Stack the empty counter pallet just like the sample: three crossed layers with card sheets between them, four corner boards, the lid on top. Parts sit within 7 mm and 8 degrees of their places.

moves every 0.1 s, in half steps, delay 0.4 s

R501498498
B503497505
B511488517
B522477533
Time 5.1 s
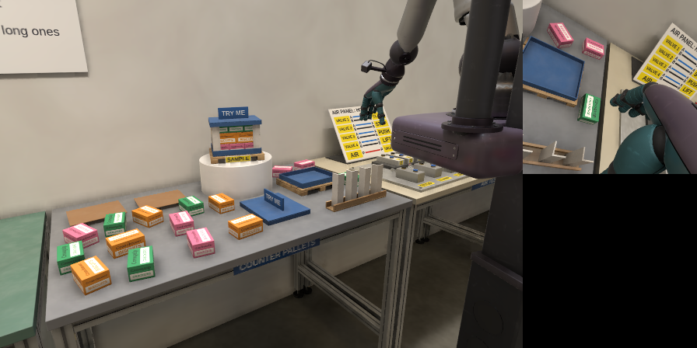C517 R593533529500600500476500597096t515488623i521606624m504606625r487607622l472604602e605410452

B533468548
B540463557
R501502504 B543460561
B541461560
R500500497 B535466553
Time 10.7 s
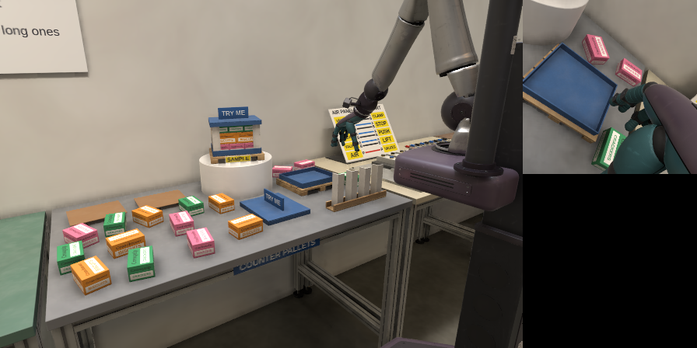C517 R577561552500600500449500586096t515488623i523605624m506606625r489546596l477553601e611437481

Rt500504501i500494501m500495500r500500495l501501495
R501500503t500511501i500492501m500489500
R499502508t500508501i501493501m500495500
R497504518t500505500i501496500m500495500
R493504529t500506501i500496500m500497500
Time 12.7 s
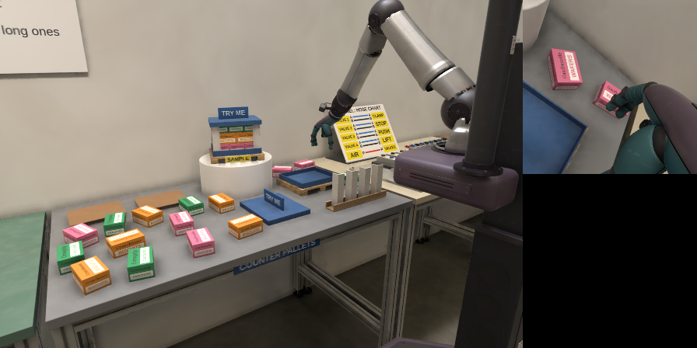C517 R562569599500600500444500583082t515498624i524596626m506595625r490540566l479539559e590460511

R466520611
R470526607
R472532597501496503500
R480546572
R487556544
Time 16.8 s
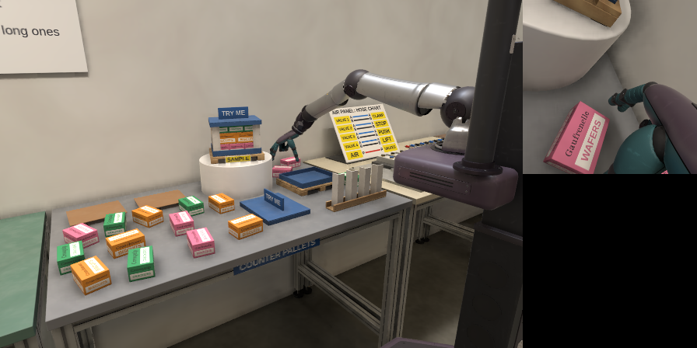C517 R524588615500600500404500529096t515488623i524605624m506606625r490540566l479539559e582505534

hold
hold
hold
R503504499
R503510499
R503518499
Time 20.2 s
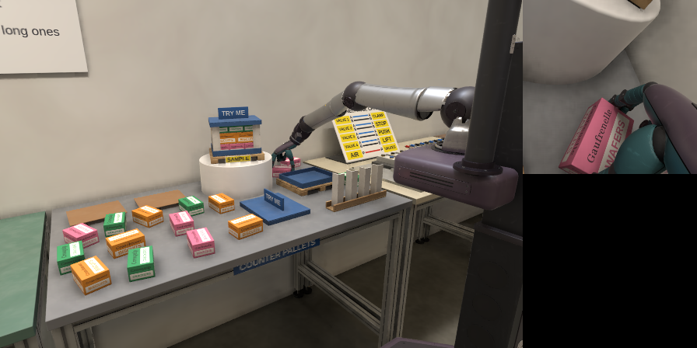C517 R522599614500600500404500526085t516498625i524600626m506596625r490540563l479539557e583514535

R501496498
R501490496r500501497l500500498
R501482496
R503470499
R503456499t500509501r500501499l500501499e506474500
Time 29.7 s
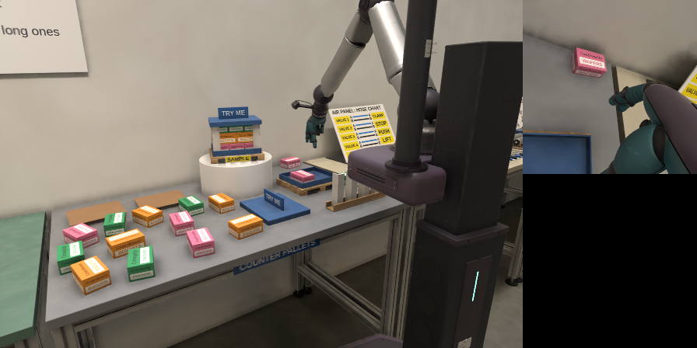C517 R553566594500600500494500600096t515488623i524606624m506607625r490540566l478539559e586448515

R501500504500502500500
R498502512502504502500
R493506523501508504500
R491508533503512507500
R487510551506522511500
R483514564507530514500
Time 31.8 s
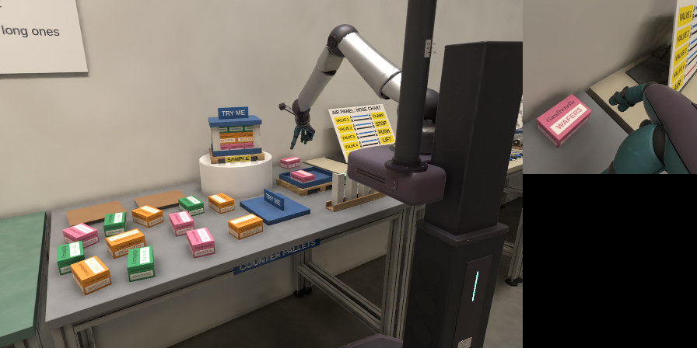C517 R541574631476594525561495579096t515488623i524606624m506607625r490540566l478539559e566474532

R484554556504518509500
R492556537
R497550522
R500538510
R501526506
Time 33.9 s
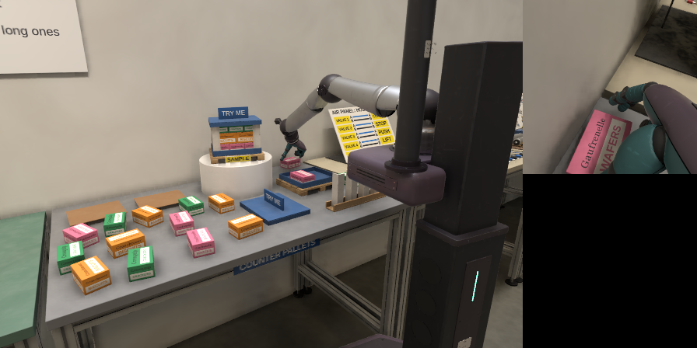C517 R536596652472588538581500559096t515488623i524606624m506607625r490540566l478539559e563510544

hold
hold
Rt500504501i500491501m500495500
hold
Rt500504501i500492501m500495500
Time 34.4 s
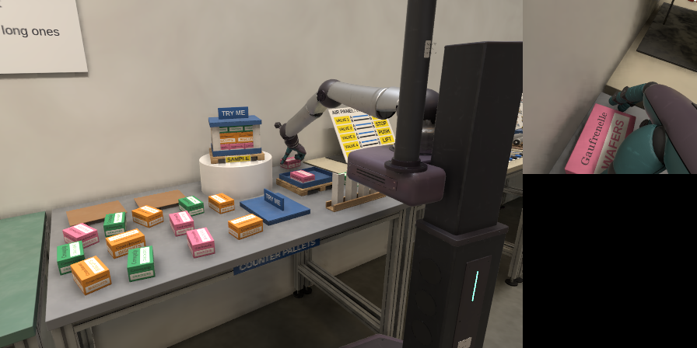C517 R536599653473588538581499559096t515488623i524606624m506607625r490540566l478539559e562512544

Rt500506500i500494500m500495500
Rt500506500i500494500m500495500
Rt500499500i500499500m500495500
Rt500499500i500501500m500495500
Rm501495500
Rm501495500
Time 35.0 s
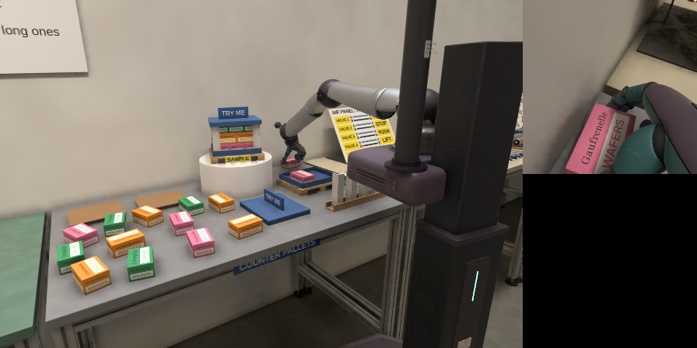C517 R536599653473588538581499559087t515495624i524594625m506598625r490540566l478539559e562512544

Rt500504501i500497500m500499500
Rt500510502i500495501m500498500r500500499l501501499
Rt501514502i500493501m500496500r500500497l501500497
Rm500494500l501500497
Ri500493501m500493500r500500497
Rr500500497l501500497
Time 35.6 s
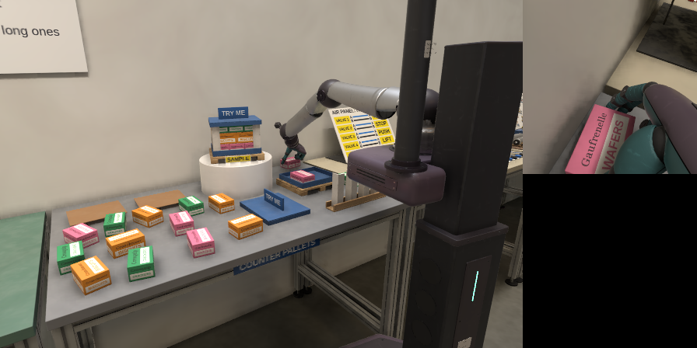C517 R536599653473588538581499559086t515494624i524594625m506594625r490540566l478539559e562512544

hold
Rr500500497l500500498
R502492498r500501497l500500498
R503486496
R503472496
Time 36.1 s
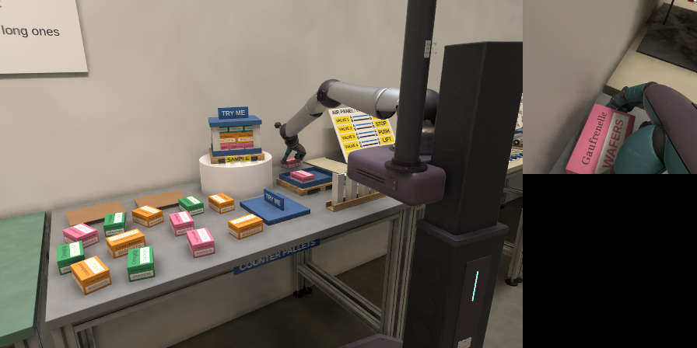C517 R536599653473588539581499559083t515496624i524593626m507594625r490540561l480539555e562512544

R503460495m499494500r500501498l500501499
R504442493
R504424489
R509410475
R513406456500498500500r499501499l500501499e510390471
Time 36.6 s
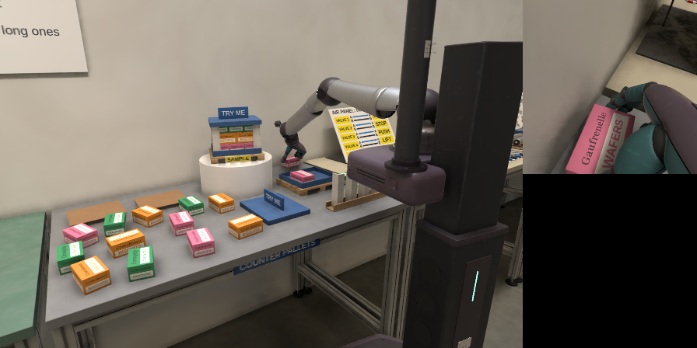C517 R536596652473588539581499559083t515496624i524593626m506594625r490541558l479539552e562509544

R521418429500490500500
R527436408500480500500
R529458402498468500500
R528474404498460500500
R524484413498456500500
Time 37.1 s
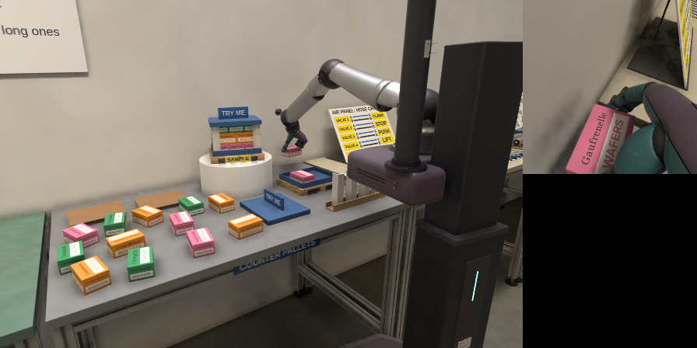C517 R537580647472588539580499560083t515496624i524593626m506594625r490542556l478541551e563490539

R521492417498456500500
R520496422498456502500
R519500428498456502500e421500426
R520500433498454500500
R518496434500454500500
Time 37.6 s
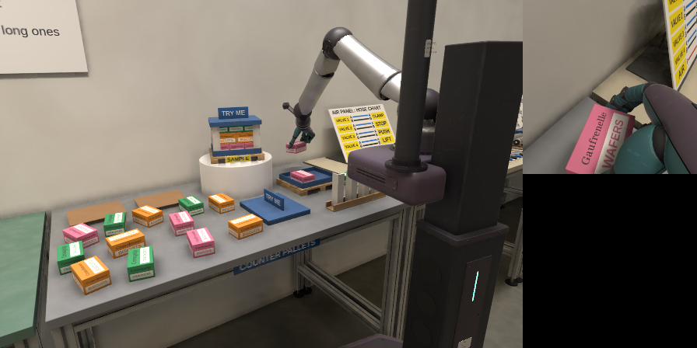C517 R541574628464588530561498579083t515496624i524593626m506594625r490542556l478541551e562470527

R517492438500454500500
R517490440502454502500
R518494442500454502500
R519496441502454500500e500498498
R517496440500456500500
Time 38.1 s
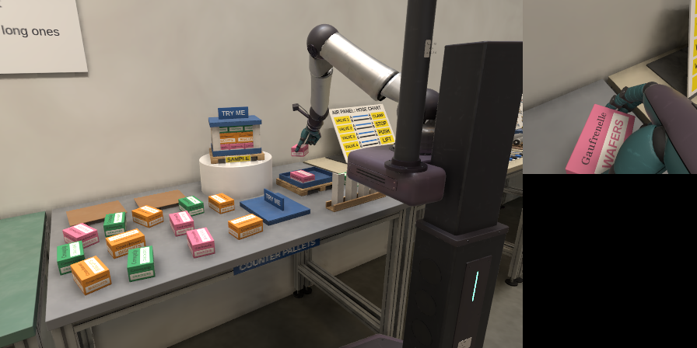C517 R544575614457589516534499594083t515496624i524593626m506594625r490542556l478541551e546473513

R517498440500456500500
R517498438500454502500e512494511
R519498437500454502500
R520498435500454500500
R518498432500454500500
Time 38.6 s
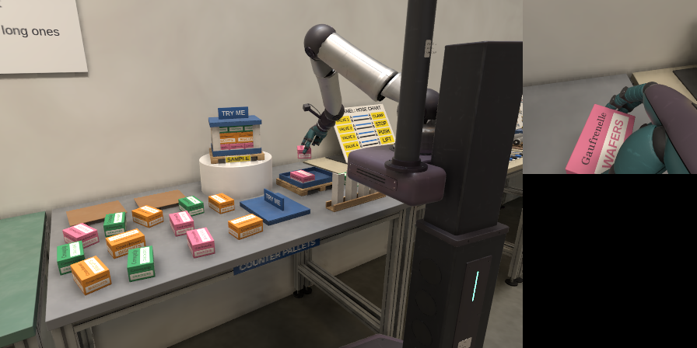C517 R546574601454589502503499600083t515496624i524593626m506594625r490542556l478541551e546472512

R520500424500454500500
R519500418498454502500e514492509
R519502416498460502500t499512502m500494500r500501499l500501500
R521508421498466500500
R516520442500478500500
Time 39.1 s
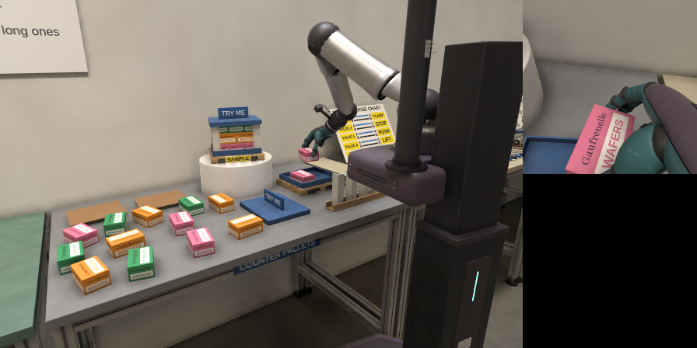C517 R550574588455589488471499596083t515496624i524593626m506594625r490542556l478541551e550470514

R511530466
R505530485
R503524495t501512501
R502514498
hold
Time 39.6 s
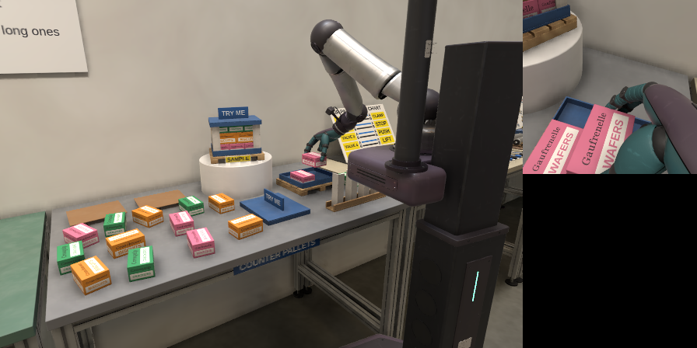C517 R553577574459589478452499588083t514496625i524593626m506594626r490543556l478542551e551470515

hold
hold
hold
R500504498500500502500
R501510496t502511502i499493500
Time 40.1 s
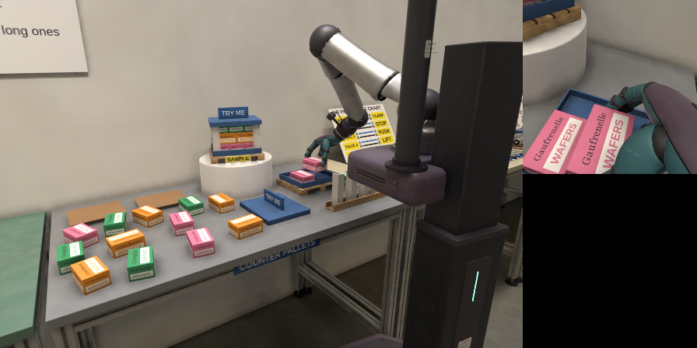C517 R553580573459589478451499587083t514496624i524593626m506594626r490543556l478542551e551472517

R501520496499500504500e493522515
R501526496499502506500
R501530496
R501530496
R502526498
R502524498
R500520498
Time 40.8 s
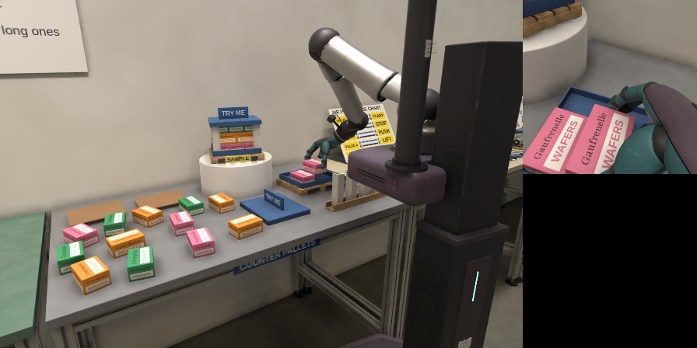C517 R552583573457587477452499587083t516496625i524593625m506593626r490543556l478542551e550476520

R498518498t499512502
R499518496
R499516496
hold
hold
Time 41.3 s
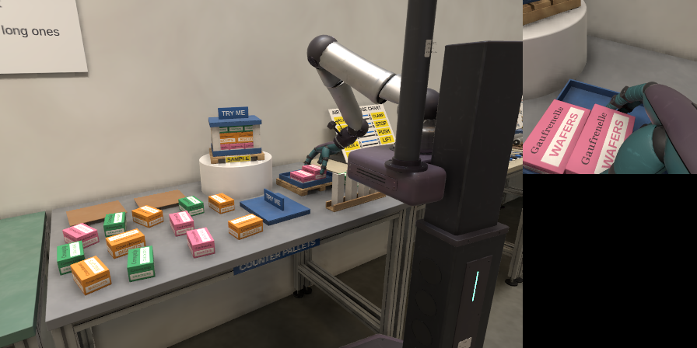C517 R552589573456587478452498588083t516496625i523593625m506593626r490543556l478542551e549480523

hold
hold
Rt501506501i500497500m500497500
Rt500499500i500499500m500499500
Rt500498500i500502500m500502500
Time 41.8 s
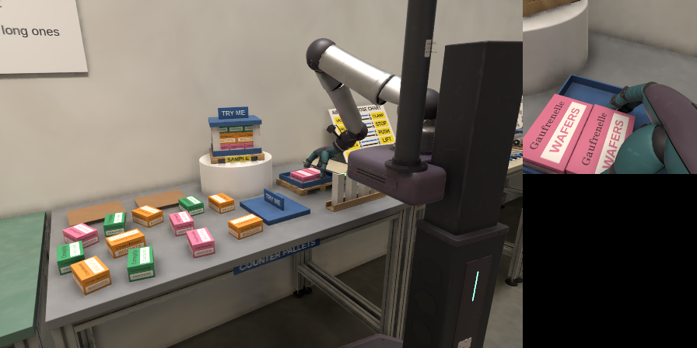C517 R552591572456587478452498588083t514495625i524593625m506594626r490543556l478542551e549481523

Rt500496499i500504500m500504500
Rt500496499i500513499m500513500r500499502l500499501
Rt501495499i500511499r501497503l501497503
Rt501497499m500507499r500498506l500499504
Rr500499504l501499503
Ri500499500l500501504
Rr500500502l501499504
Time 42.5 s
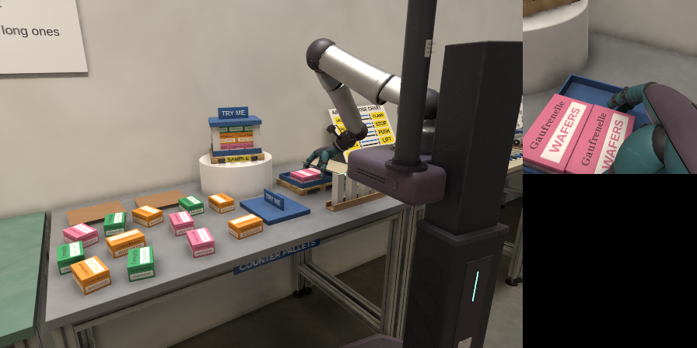C517 R552591572456587478452498588096t514489623i524606624m506605626r490541557l478541552e549481523

Rr500500502l501499504
Rr500500502
Rr500500502l500500501
Rr500500502
Rr500500502
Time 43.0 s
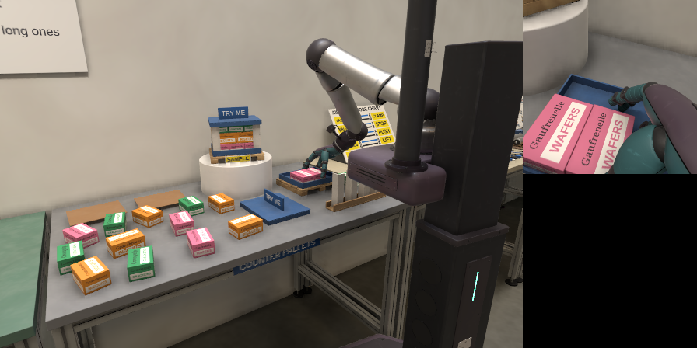C517 R552591572456587478452498588096t515488623i524606624m506607625r490540564l479539559e549481523

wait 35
R502496498
R502490498
R502482498
R502476500
R502464500
R502454500e503468476
R502436498
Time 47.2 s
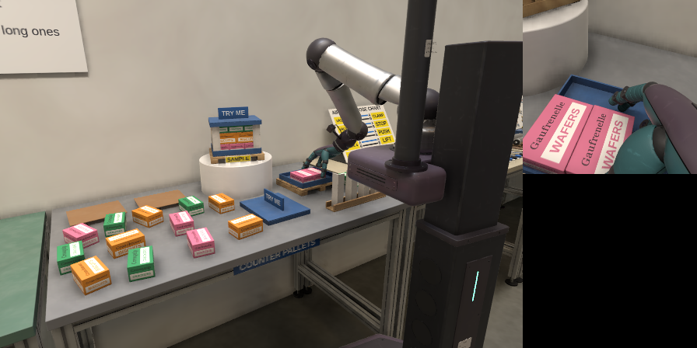C517 R552590572456587478452499588096t515488623i524606624m506607625r490540566l479539559e549480523

R501420496
R500408490500498498500e512432443
R500408480504498493500
R500418469507498485500
R498438463513498476500
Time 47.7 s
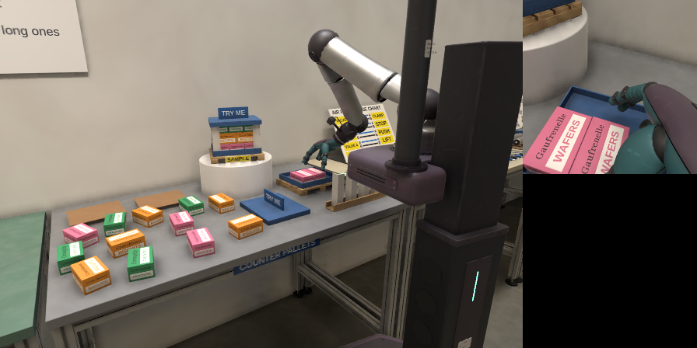C517 R552580572456587478452498588096t515488623i524606624m506607625r490540566l479539559e551472518

R496458460517498469500
R494474460519498465500
R494482462520498463500e488470391
R494486462520498463500
R494486462519498465500
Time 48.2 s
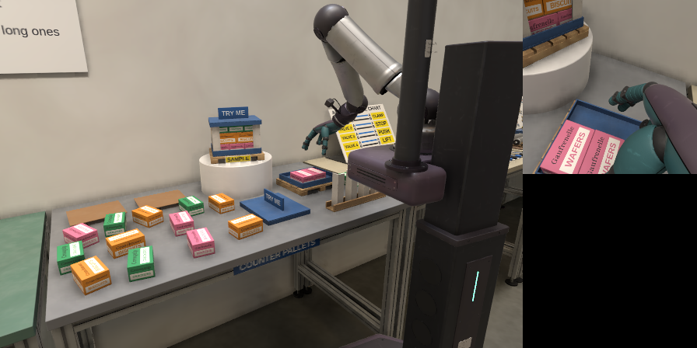C517 R551566567467593482451499587096t515488623i524606624m506607625r490540566l479539559e551459500

R496488462519498469500
R497490467515498475500
R497492473510498480500
R498494481507498487500
hold
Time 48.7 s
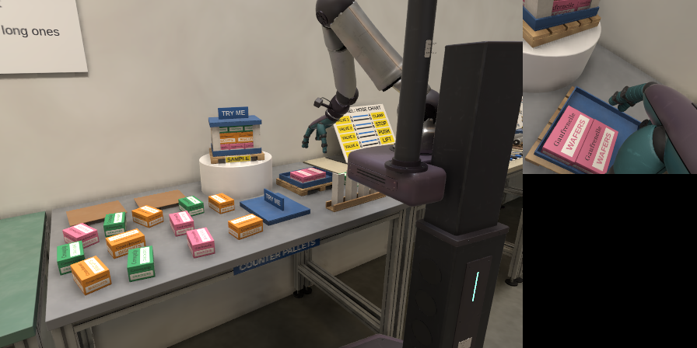C517 R550563560491599495450500586096t515488623i524606624m506607625r490540566l479539559e550453479

hold
hold
hold
hold
hold
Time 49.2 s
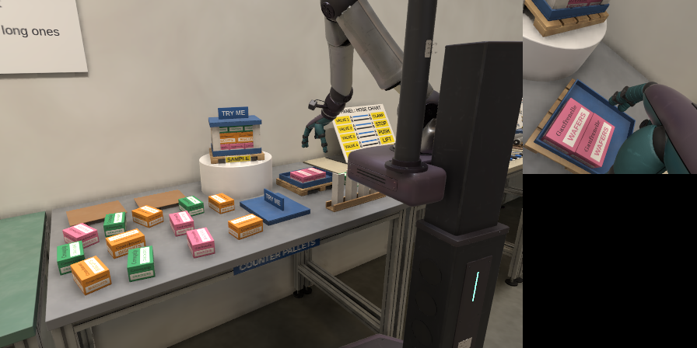C517 R550562557500600500449500586096t515488623i524606624m506607625r490540566l479539559e551452471

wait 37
B499501501
B497508503
B493518506
B489530509
B485540513
B482548516
B480555519
B478560520
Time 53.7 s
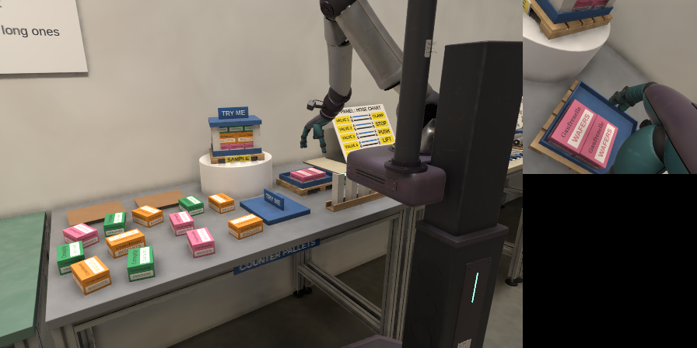C517 R545562553500600500448500585096t515488623i524606624m506607625r490540566l479539559e545452465

B476563521
B476564521
B476563521
B478559520
B479554519
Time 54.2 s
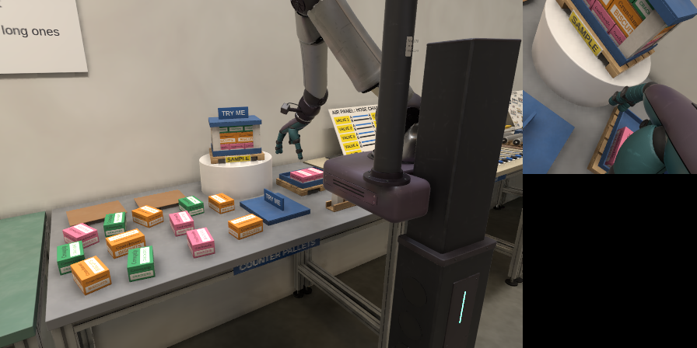C517 R517562528500600500442500582096t515488623i524606624m506607625r490540566l479539559e521452440

B482548516
B485540513
B489530510
B493519507
B497509503
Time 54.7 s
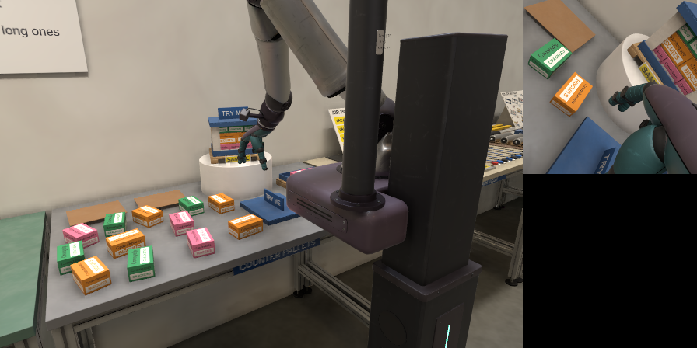C517 R485562496500600500436500577096t515488623i524606624m506607625r490540566l479539559e499452412

R504500501
hold
hold
hold
hold
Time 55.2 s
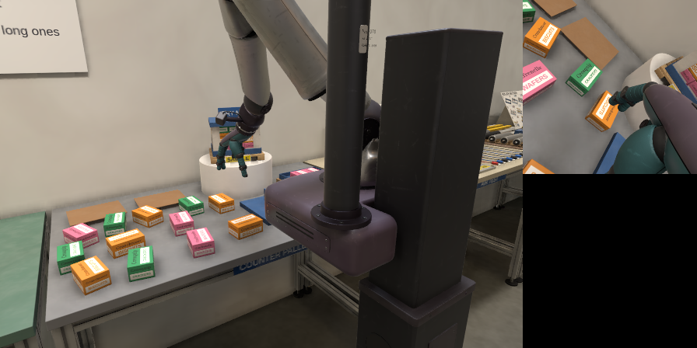C517 R477562487500600500434500576096t515488623i524606624m506607625r490540566l479539559e492452404

hold
hold
hold
hold
hold
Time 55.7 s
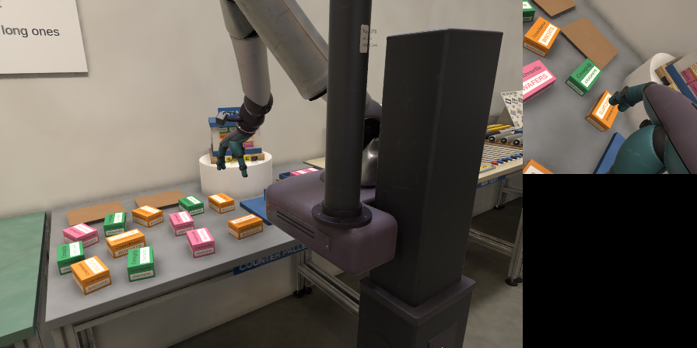C517 R477562487500600500434500576096t515488623i524606624m506607625r490540566l479539559e492452403

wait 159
Re509494506
Re532474523
Re556456542
Re573448555
Re578452557
Re575460556
Re570468552
Re563474547
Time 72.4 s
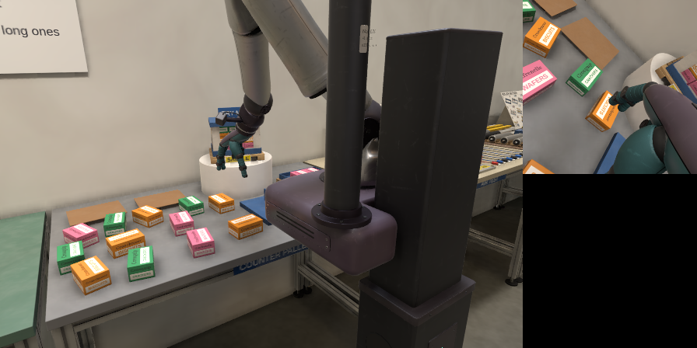C517 R477562487500600500434500576096t515488623i524606624m506607625r490540566l479539559e499446409

Re556480544
Re551484540
Re546486536
Re540490533
Re538492530
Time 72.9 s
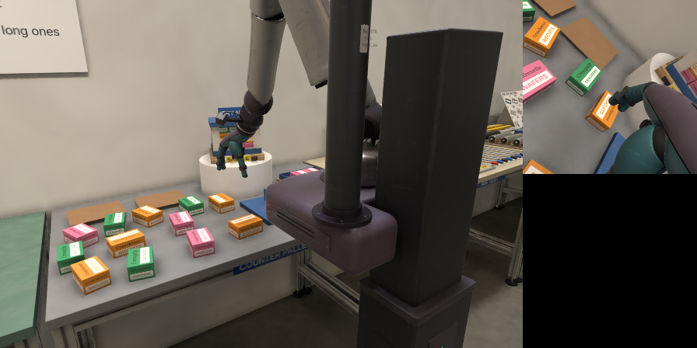C517 R477562487500600500434500576096t515488623i524606624m506607625r490540566l479539559e513440419

hold
R496500499
R486500497
R476502495
R461504491500498500500
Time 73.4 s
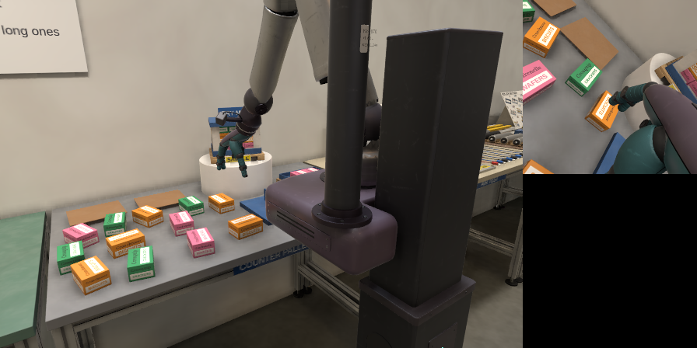C517 R477562487500600500434500576096t515488623i524606624m506607625r490540566l479539559e521438425

R443508486
R421510481500496500500
R403512478500496500500
R390512478500494500500
R385512475499492502500
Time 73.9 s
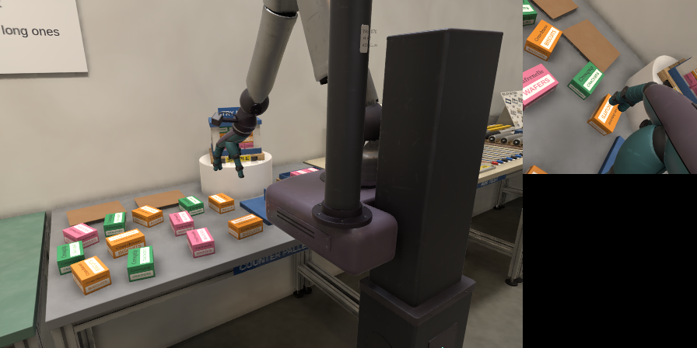C517 R472563486500600500434500575096t515488623i524606624m506607625r490540566l479539559e518439425

R383512475499492502500
R384512473501492503500
R384512473502492501500
R381512474502492501500
R381514474500492500500
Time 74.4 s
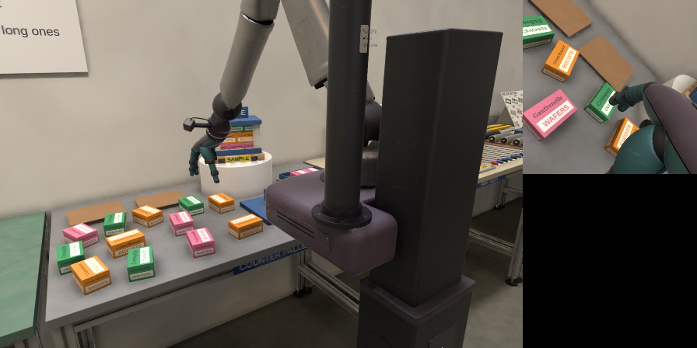C517 R451565483501600500431501573096t515488623i524606624m506607625r490540566l479539559e507443426

R383516475499492502500
R383516475499492502500
R384514473499492502500
R384514473499492502500
R386514472499492502500
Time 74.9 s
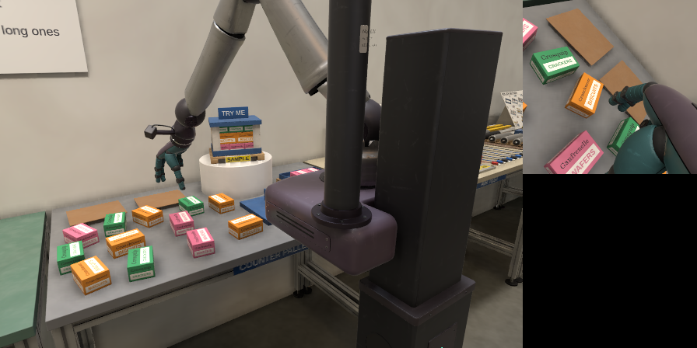C517 R427569478501600500427501569096t515488623i524606624m506607625r490540566l479539559e497451430

R386514472501492503500
R385512471501492503500
R382512472502492501500
R379512475500492500500
R382516477
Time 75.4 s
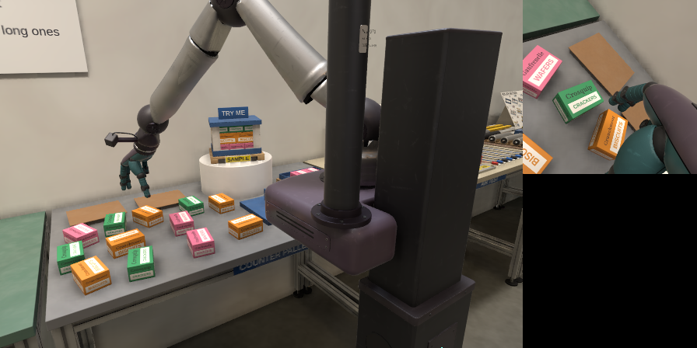C517 R401572473501600499423501564096t515488623i524606624m506607625r490540566l479539559e486462434

R391522476499496502500
R408532476501496503500e448598505
R430544481
R455552488
R479550494
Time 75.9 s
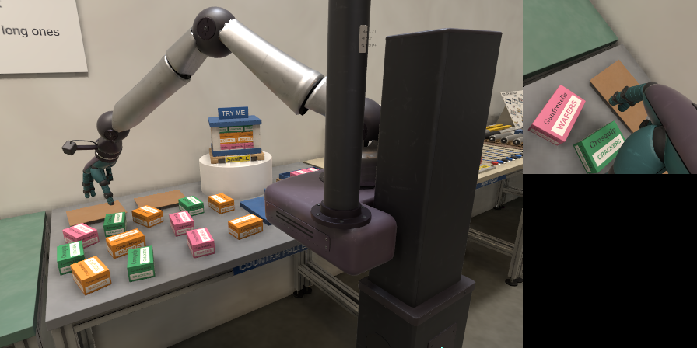C517 R378575468501600500420501561096t515488623i524606624m506607625r490540566l479539559e475478437

R493542497
R501530498
R504520500
hold
hold
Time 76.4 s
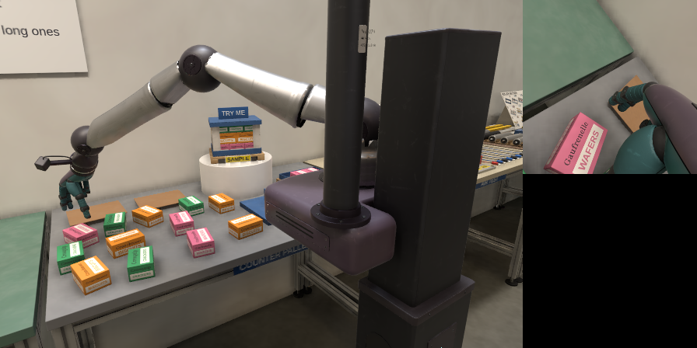C517 R366585465501600500420500559096t515488623i524606624m506607625r490540566l479539559e468492437

hold
hold
hold
hold
R504498500
